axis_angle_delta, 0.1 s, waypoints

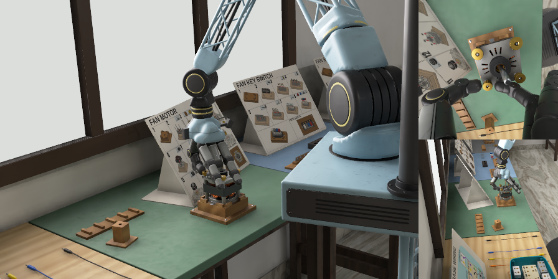R 566 -245 919, 0 0 -100, -83 56 0, 24, tips 0 -25 158, 30 122 159, 0 23 160, -30 124 157. Base. Camera -184 1257 1524, 42 -86 -29, -90 -42 -6

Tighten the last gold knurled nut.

position: 0.0 0.0 0.0; rotation: 0.05 0.16 0.99 0.1; gripper: 2.4; thumb: 0.0 0.0 0.0; index: 0.0 0.2 -0.1; middle: 0.0 -0.1 -0.1; ring: 0.0 0.0 0.0
base: 0.0 0.0 0.0
